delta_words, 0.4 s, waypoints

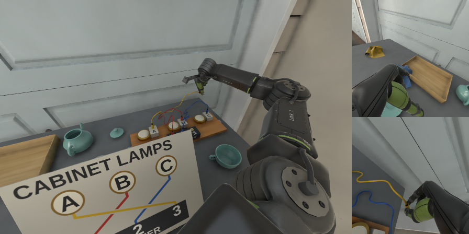R 151 364 668, 28 95 14, -24 -7 97, 1, tips 13 34 124, 16 55 126, 6 44 65, -10 42 58, -21 41 53. L -600 299 10, 14 72 68, 98 -1 -19, 64, tips 15 7 124, 15 -100 125, 6 -43 74, -10 -40 66, -21 -39 59. Base. Head -40 40. Camera 524, 0 64 77, 100 0 0

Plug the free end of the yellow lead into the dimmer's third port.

R near 60 tipnear 5 tipleft 17 close 1t502514496i502487495m500500498r500500500l500501499 L left 1 tipaway 0 close 1t499500500i500499500m500500500r500500500l500499500 B500500500
